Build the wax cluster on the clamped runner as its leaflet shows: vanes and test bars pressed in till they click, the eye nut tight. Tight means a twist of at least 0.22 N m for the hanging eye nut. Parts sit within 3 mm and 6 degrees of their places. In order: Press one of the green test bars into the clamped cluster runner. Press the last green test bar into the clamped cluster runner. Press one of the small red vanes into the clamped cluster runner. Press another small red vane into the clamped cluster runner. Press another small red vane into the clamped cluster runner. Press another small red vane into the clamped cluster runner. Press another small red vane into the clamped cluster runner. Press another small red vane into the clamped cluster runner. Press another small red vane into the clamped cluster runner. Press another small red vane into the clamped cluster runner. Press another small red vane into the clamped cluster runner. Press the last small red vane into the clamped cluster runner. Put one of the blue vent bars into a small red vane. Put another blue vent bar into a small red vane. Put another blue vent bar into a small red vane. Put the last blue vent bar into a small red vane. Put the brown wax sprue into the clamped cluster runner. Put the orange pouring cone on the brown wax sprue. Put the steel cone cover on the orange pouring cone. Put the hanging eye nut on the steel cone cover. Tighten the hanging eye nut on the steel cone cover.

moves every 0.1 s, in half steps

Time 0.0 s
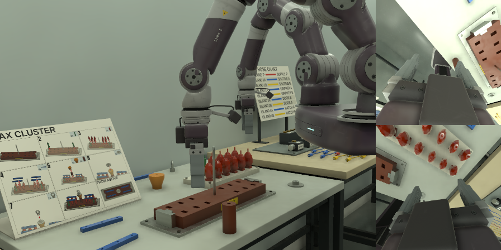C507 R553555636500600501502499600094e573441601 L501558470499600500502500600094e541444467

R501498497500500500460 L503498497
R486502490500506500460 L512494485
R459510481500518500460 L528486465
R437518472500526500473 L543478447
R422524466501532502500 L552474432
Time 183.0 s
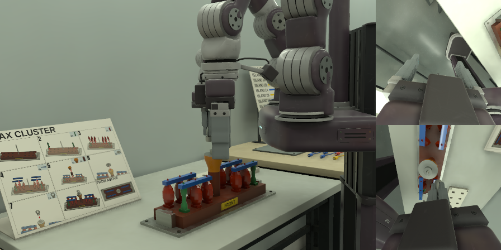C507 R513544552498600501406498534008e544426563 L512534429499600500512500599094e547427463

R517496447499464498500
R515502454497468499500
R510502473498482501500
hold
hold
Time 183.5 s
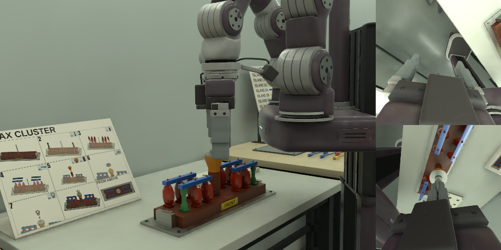C507 R515544544498600500401498516008e545426558 L512534429499600501512500599094e547427463

R501500502
hold
R501500502
R499502504
R499506504
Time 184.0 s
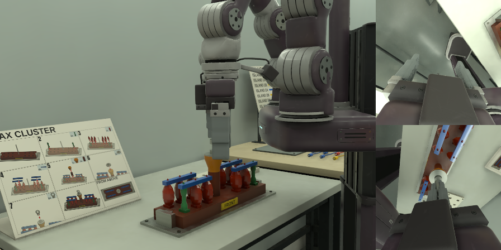C507 R515545545499600500401499517008e545426558 L512534429499600501512500599094e547427463

R501508502
R503510501
R503512501
R501512502
R501510502
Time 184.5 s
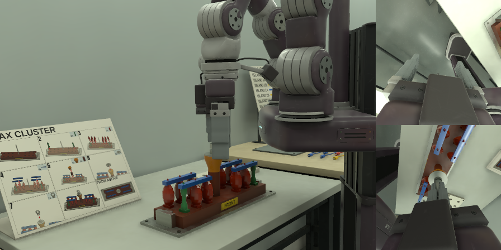C507 R515548545499600500401499517008e542428557 L512534429499600501512500599094e547427463

hold
hold
hold
R503506501498542501500
R503506501498586501500
R501506502498600501500
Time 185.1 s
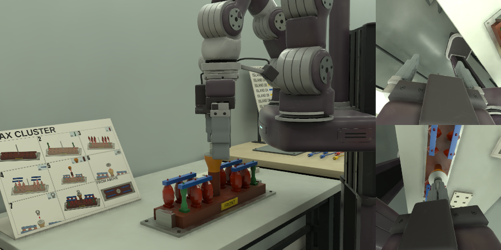C507 R515548545499600500411499546008e542428557 L512534429499600501512500599094e547427463

R501506502498602501500
R501506502498602501500
R501504502498602501500
R501504502499602503500
R501504502499602503500
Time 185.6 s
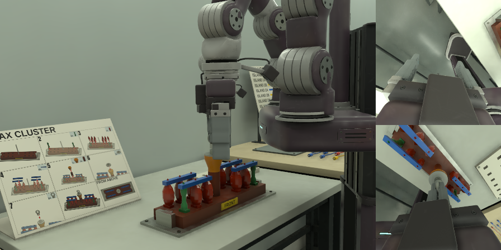C507 R515548544499600500488500599008e542428557 L512534429499600501512500599094e547427463

R499504503499602503500
R499504503499602503500
R499504503501602502500
R499504504501602502500
R499502504501602502500
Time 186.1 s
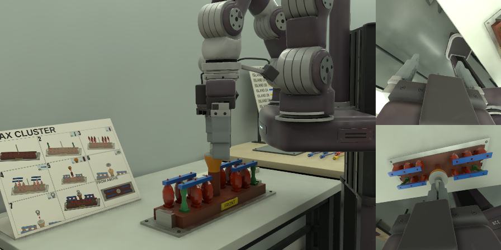C507 R515548544499600500574501567008e542428557 L512534429499600501512500599094e547427463

R499502504501604502500
R501502504501604502500
R501502504501602502500
R502502506501602502500
R502502506500602500500
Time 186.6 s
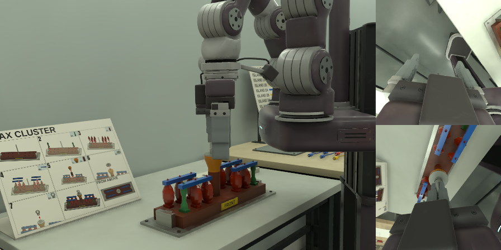C507 R515548544499600500597501476008e542428557 L512534429499600501512500599094e547427463

R502502506500602500500
R504500505500594500500
R504500505500558500500
R504500505500522500500
hold
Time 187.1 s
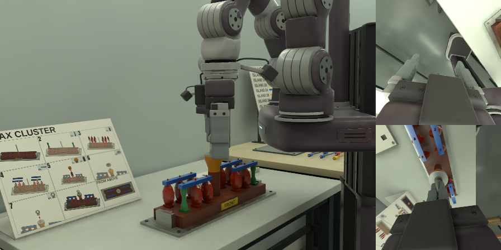C507 R515548544499600500563500422008e542429557 L512534429499600501512500599094e547427463

hold
R504502505500500500540
hold
hold
hold
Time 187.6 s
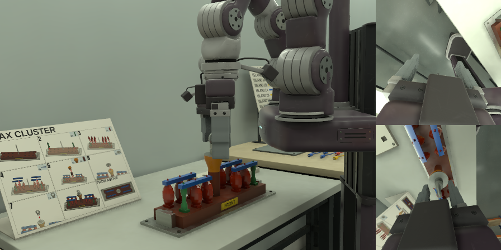C507 R515549545499600500563500422048e542429557 L512534429499600501512500599094e547427463

R500498500500492500500
R500498500500454500500
R503498501500414500500
R503498501500396500500
R501500502500392500500
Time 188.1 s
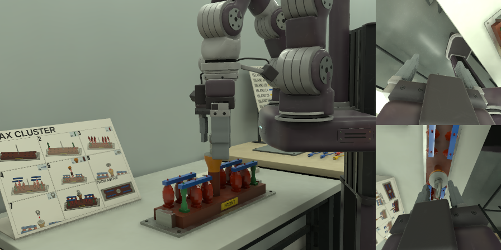C507 R515548544499600500594501467048e542429557 L512534429499600501512500599094e547427463

R501500502500390500500
R501498502500390500500
R501498502500392500500
R503500501500392500500
R503500501500392500500
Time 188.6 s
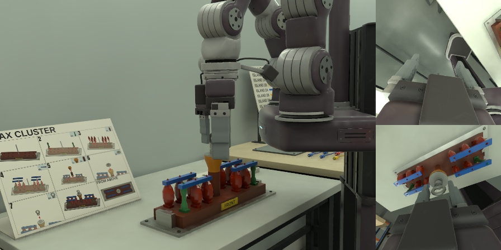C507 R515549544499600500576501565048e542429557 L512534429499600501512500599094e547427463

R501498502500392500500
R501498502500392500500
R503500503500392500500
R503500503502390499500
R501500502502392499500
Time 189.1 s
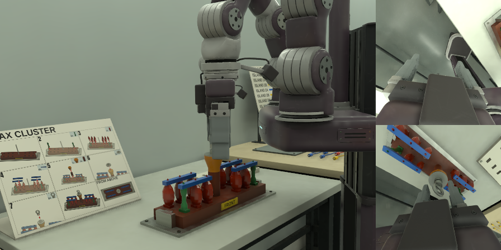C507 R515549545499600500482500598048e543429557 L512534429499600501512500599094e547427463

R501500502500392500500
R501498502500392500500
R503498501500392500500
R503498501500392500500
R501500502500390500500
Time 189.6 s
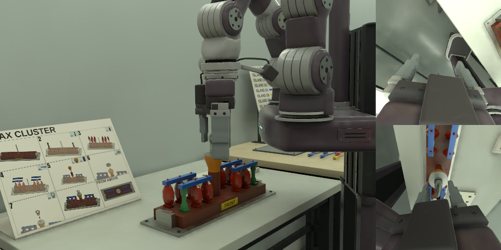C507 R515548544499600499406499534048e543429557 L512534429499600501512500599094e547427463

R501500502500390500500
R501498502501392502500
R501498502501392502500
R501500502502392499500
R501500502502392499500
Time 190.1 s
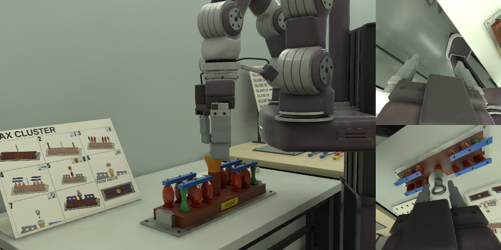C507 R515549545499600500423499436048e543429557 L512534429499600501512500599094e547427463

R503498501500392500500
R503498501500392500500
R501500502500392500500
R501500502500398500500
R501498504500438500500
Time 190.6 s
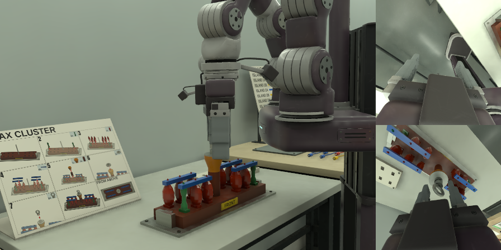C507 R515549544499600500514500401048e543429557 L512534429499600501512500599094e547427463

R503498501500480500500
hold
R501500502498500501500
hold
hold
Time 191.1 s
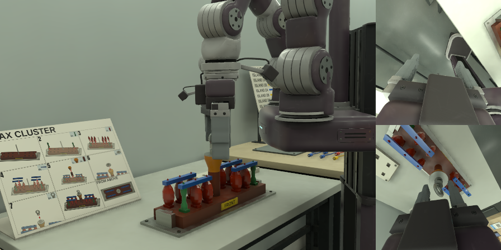C507 R515549545499600500524500403048e543429557 L512534429499600501512500599094e547427463

hold
hold
hold
R501500504
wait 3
R503498501500500500460
R503498501500500500460
R501498502500500500460
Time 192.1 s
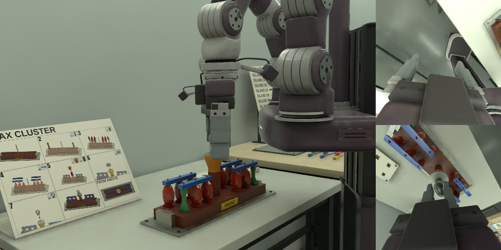C507 R515549544498600499523500403013e543429557 L512534429499600501512500599094e547427463

R503500503502500499487
hold
hold
R504500505500524500500
R504500505500570500500
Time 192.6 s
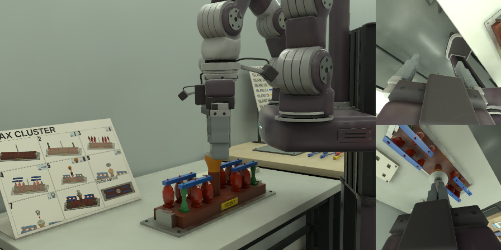C507 R515549544498600500516500401008e543429557 L512534429499600501512500599094e547427463

R504500505499600498500
R504500505499608498500
R503500503500610500500e495498498
R503498503500610500500
R503498503500610500500
